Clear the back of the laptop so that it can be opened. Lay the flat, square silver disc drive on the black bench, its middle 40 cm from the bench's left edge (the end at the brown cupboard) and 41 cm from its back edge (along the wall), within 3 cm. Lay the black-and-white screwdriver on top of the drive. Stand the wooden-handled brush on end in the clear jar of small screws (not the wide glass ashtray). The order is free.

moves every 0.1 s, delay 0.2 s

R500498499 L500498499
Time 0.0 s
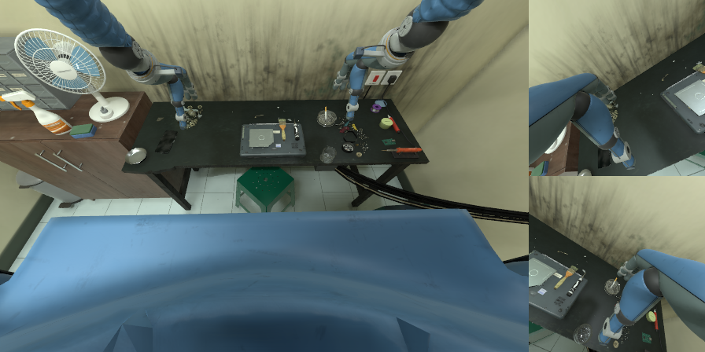C559 R578612406501600500499500600154t526483696i537667699m507668700r478668694e585456309 L420623406499600499502499400154t526517696i537333698m507332700r478331694e416464314

hold
Li501500500m501500500r500517502
Li503500500m502500500r500566490
Li504500500m503500500r502593454
L500499498m503500500r504576417
Lr504533429
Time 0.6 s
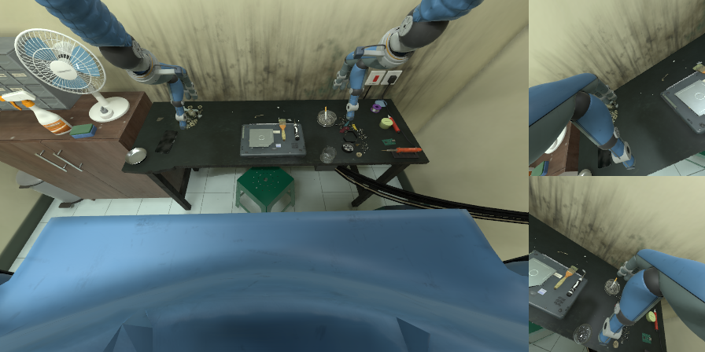C559 R578612406501600500499500600154t526483696i537667699m507668700r478668694e586456309 L420623406499600499502499400154t526517696i540333699m509332700r478402679e416464314

hold
Lr500500490
Lt500499500i501502501m500501500
L503499500t500495501i501507501m500505500
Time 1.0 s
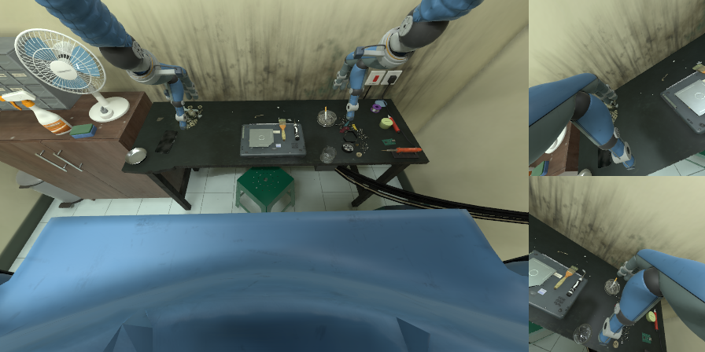C559 R578612406501600500499500600154t526483696i537667699m507668700r478668694e586456309 L420623406499600499502499400154t526518696i541333699m511332700r482435608e416464314

L509501500t500493502
L518505502m500505500
L526509503t500496501m500501500r500500499
L536513504t500493502i499502501m500503501r500499496
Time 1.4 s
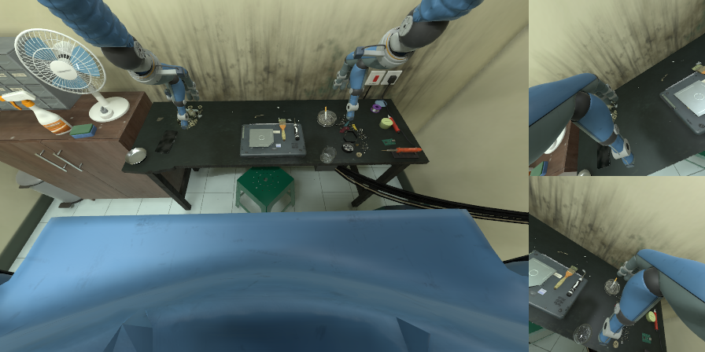C559 R578612406501600500499500600154t526483696i537667699m507668700r478668694e586456309 L423624406499600499502499400146t526511698i542340700m511338699r481436607e418465314

L544517505t500501500i500501500m500501500r500500499
L550519505t500498501i500503501m500504500r500500498
L552520505t500494501i500504501m500505500r500500495
L552519504t500502499i500498500m500499500r500500502
